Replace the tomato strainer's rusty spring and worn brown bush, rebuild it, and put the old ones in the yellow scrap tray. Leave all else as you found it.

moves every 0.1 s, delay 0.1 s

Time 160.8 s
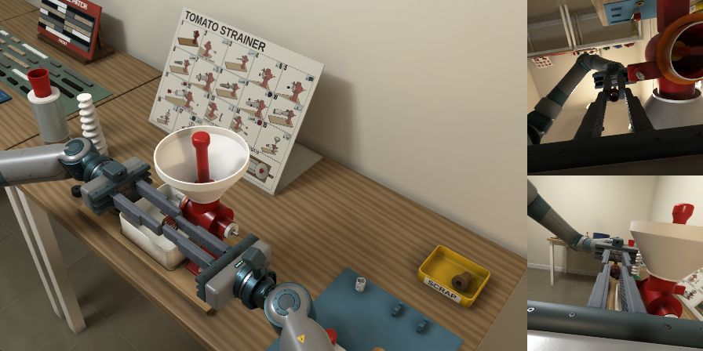C541 R463667409425500566566500575018e535677283 L462667410575500434566500575034e327678449

R531502477500499495500 L482500513
R548505471501496486500e514473472 L480499516
R563509471501493474500e522458478 L483499513
R573513473501491465500e526448487 L489499508
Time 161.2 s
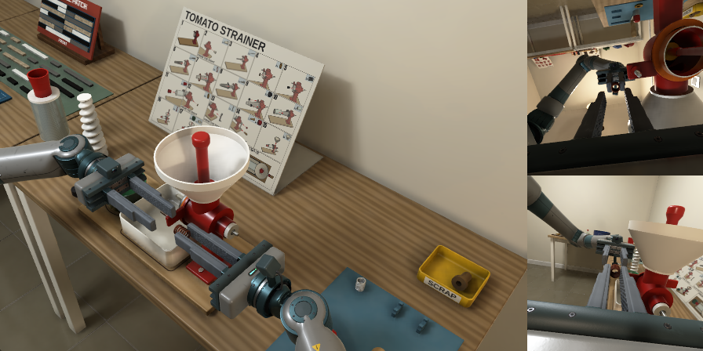C541 R470668404424504565565497576018e536674276 L458667413575500434566500575034e323677448

R579516476500490458500e525447494
R583517477500489455500e522449499 Le499496502
R585517480500489453500e519453503
R586518483500489453500
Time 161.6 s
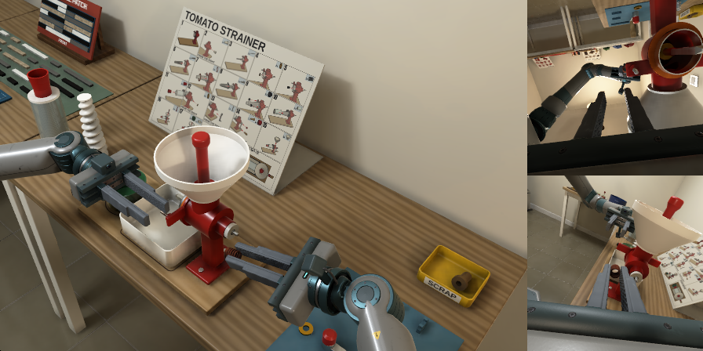C541 R494673396425533558551472582018e544658272 L455668416575500434566500575034e321676448

R585520492500489452500
R584523504500489452500
R583526516500489452500
R581528526500489452500
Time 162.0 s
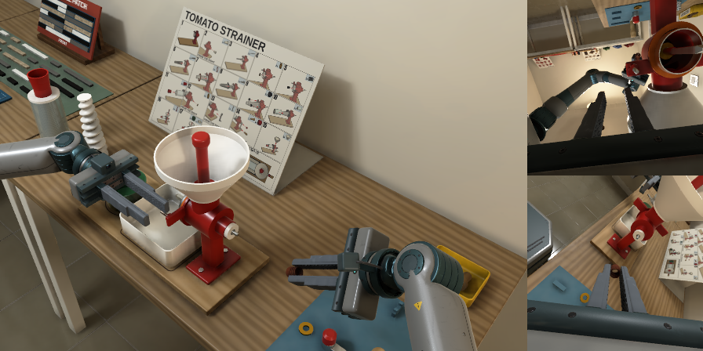C541 R520679393444566550521453586018e548647275 L455667415575500434566500575034e321676449

R581528532500489452500
R580528535500489452500
R581527537500490451500
R580525538501489451500
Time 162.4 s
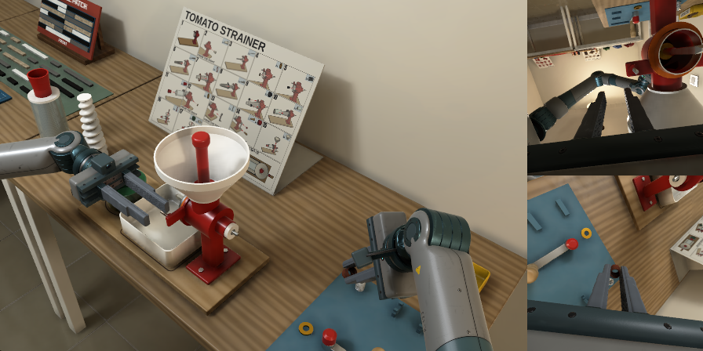C541 R546689401477586546485451586017e550643287 L455667416575500434566500575034e321676449

R580524538501489451500
R580522539502489451500
R579521539502489452500
R577519539502489452500
